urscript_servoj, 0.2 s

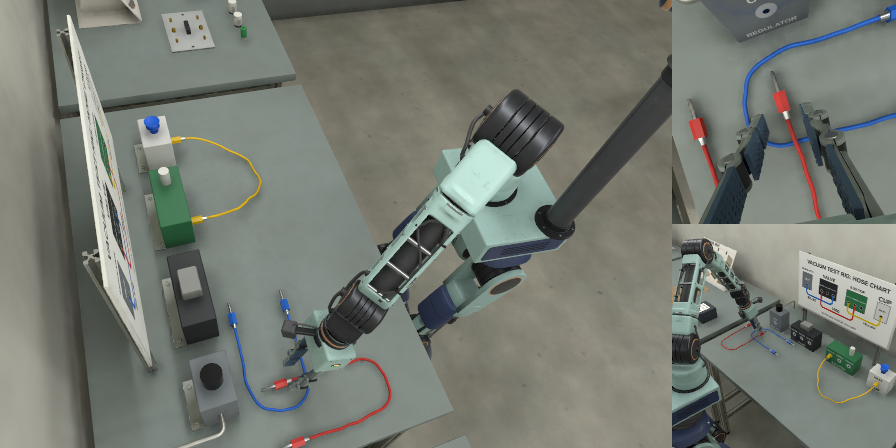R joints -46 45 -12 103 -10 17 44, 522 298 68, 34 2 -94, 5 -100 0, 39. Torso joints 416. Camera 642 589 1061, -24 -52 -82, -96 24 13
servoj([-0.8045, 0.7805, -0.2175, 1.7987, -0.1666, 0.2936, 0.7754])
rq_move(183)
set_torso([0.416])

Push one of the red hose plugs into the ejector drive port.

servoj([-0.7786, 0.8190, -0.1997, 1.7819, -0.1743, 0.2589, 0.7507])
rq_move(178)
